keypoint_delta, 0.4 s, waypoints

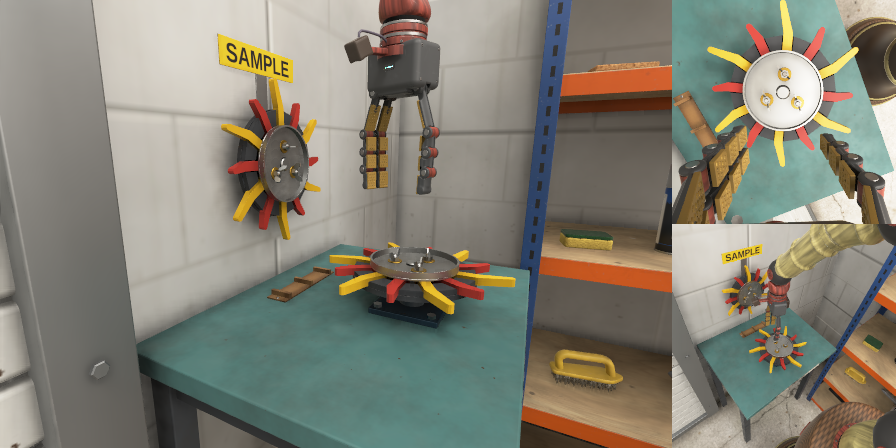R 91 45 530, 0 100 0, 63 0 -78, 80. Base. Camera 260, 0 21 98, 100 0 0

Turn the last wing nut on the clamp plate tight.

R499498501493500507506499492 B500500500
